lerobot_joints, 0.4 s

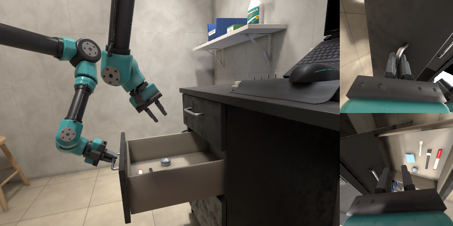R joints -9 65 121 -131 47 69, 596 -52 301, 50 -20 -84, -78 32 -53, 26. L joints 16 89 119 -21 -80 -125, 490 166 103, 80 -33 -50, 47 -19 87, 10. Camera 273 -581 428, 56 80 -20, 81 -58 -6
{"right_j1.pos": -9.5, "right_j2.pos": 65.2, "right_j3.pos": 120.7, "right_j4.pos": -131.0, "right_j5.pos": 47.2, "right_j6.pos": 69.2, "right_grip.pos": 28, "left_j1.pos": 16.5, "left_j2.pos": 89.2, "left_j3.pos": 119.0, "left_j4.pos": -21.5, "left_j5.pos": -80.1, "left_j6.pos": -124.8, "left_grip.pos": 10}

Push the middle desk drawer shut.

{"right_j1.pos": -9.5, "right_j2.pos": 65.2, "right_j3.pos": 120.7, "right_j4.pos": -131.0, "right_j5.pos": 47.2, "right_j6.pos": 69.2, "right_grip.pos": 28, "left_j1.pos": 12.0, "left_j2.pos": 88.9, "left_j3.pos": 113.2, "left_j4.pos": -18.2, "left_j5.pos": -75.1, "left_j6.pos": -121.3, "left_grip.pos": 0}
